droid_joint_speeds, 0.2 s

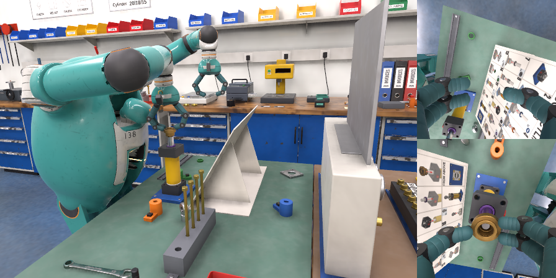R joints 98 38 -64 126 99 -92 -86, 274 -3 233, 2 5 -100, -96 -26 -4, 31, tips 0 -26 130, 12 22 131, -12 22 131. L joints 113 92 -82 127 -64 91 71, 326 273 307, 1 0 -100, 97 23 1, 41, tips 0 29 130, 12 -28 131, -12 -28 131. Torso joints 484. Base. Camera 719 -855 457, -33 91 -26, 94 33 -4

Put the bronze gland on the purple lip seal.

[-0.03, -0.01, -0.04, 0.01, -0.05, 0.02, 0.00, 0.87, 0.000, 0.000, 0.000, 0.000, 0.000, 0.000, 0.000, 0.000, 0.000, 0.00, 0.00, 0.00, 0.00, 0.00, 0.00, 0.00, 0.67, 0.000, 0.000, 0.000, 0.000, 0.000, 0.000, 0.000, 0.000, 0.000, 0.000, 0.000, 0.000, 0.00]
